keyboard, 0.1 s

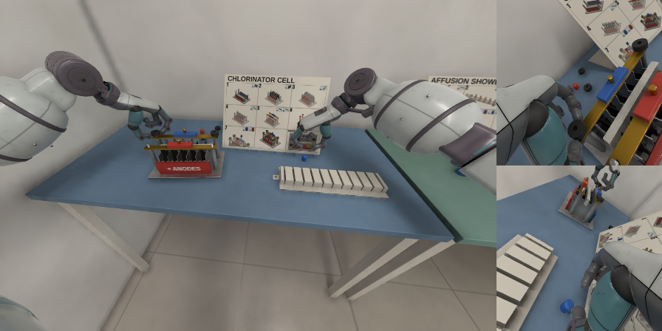R 228 367 532, 1 100 0, -99 0 17, 19, tips 25 31 133, 25 86 135, 9 54 93. L -339 313 533, 0 100 0, -45 0 -89, 14, tips 16 -34 133, 34 -82 135, 9 -56 86. Camera 423, 0 65 76, 100 0 0

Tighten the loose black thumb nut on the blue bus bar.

L> thumb 1 -1 0 index 0 2 0
